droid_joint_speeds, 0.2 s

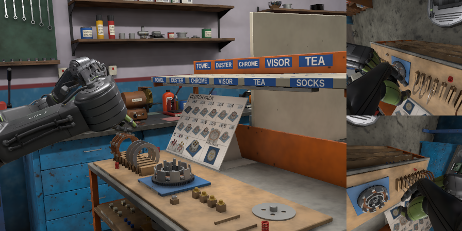R joints 110 33 -82 110 85 -76 -52, 492 -59 213, 81 -18 -56, -21 80 -56, 3, tips 15 33 125, 16 60 125, 7 43 74, -10 40 66, -22 39 60. L joints 92 33 -57 102 86 -95 -62, 498 108 214, 68 17 -71, 30 82 48, 2, tips 16 -35 124, 16 -59 126, 7 -43 74, -10 -40 66, -22 -40 59. Torso joints 330. Base. Camera 70 -1104 398, 48 87 -14, 87 -49 -5

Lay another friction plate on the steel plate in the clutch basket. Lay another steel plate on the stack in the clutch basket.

[-0.27, -0.51, 0.13, -0.62, 0.03, 0.30, 0.70, 0.96, 0.000, 0.000, 0.000, 0.000, 0.000, 0.000, 0.000, 0.000, 0.000, 0.000, 0.000, 0.000, 0.000, 0.000, 0.000, -0.32, 0.49, 0.34, -0.38, 0.33, 0.18, -0.01, 0.98, 0.000, 0.000, 0.000, 0.000, 0.000, 0.000, 0.000, 0.000, 0.000, 0.000, 0.000, 0.000, 0.000, 0.000, 0.000, 0.000, 0.000, 0.000, 0.00]
